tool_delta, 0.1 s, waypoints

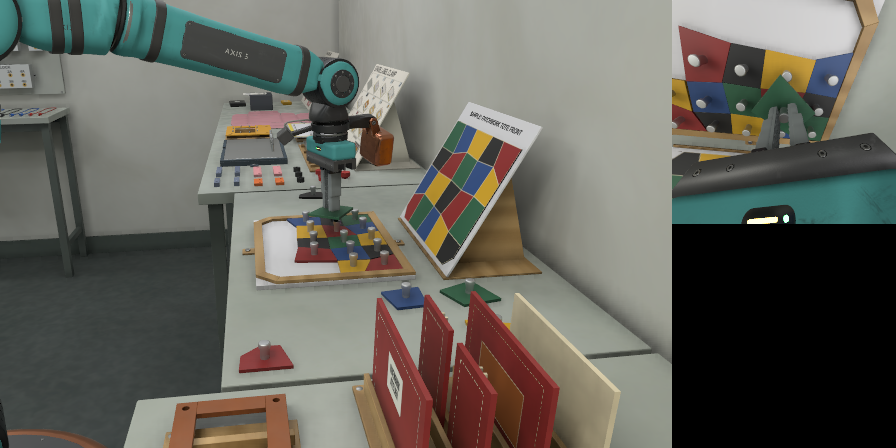R -12 315 1084, 0 100 1, -47 0 88, 13. Camera 383, 0 31 95, 100 1 0

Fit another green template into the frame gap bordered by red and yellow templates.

R558421500501500563487
